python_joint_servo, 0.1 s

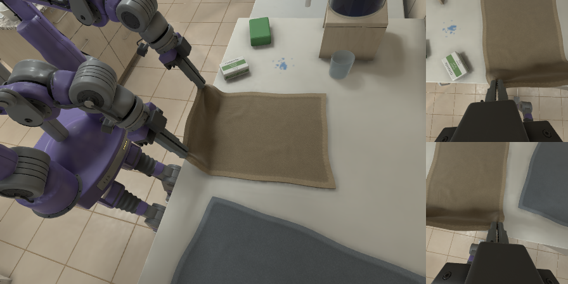R joints -22 -15 95 -11 59 19, 376 -41 91, 40 5 -91, 11 -99 0, 3. L joints -2 -23 92 -4 59 10, 351 177 91, 37 4 -93, 11 -99 0, 3. Torso joints 249. Camera 623 -281 594, -30 46 -84, 94 28 -18
right.servo_j([-0.392, -0.268, 1.662, -0.191, 1.022, 0.327])
right.gripper.move(0.003)
left.servo_j([-0.035, -0.405, 1.614, -0.069, 1.026, 0.171])
left.gripper.move(0.003)
torso.move(0.249)

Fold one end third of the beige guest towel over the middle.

right.servo_j([-0.347, -0.095, 1.620, -0.123, 1.146, 0.257])
right.gripper.move(0.000)
left.servo_j([-0.008, -0.209, 1.599, -0.034, 1.175, 0.131])
left.gripper.move(0.000)
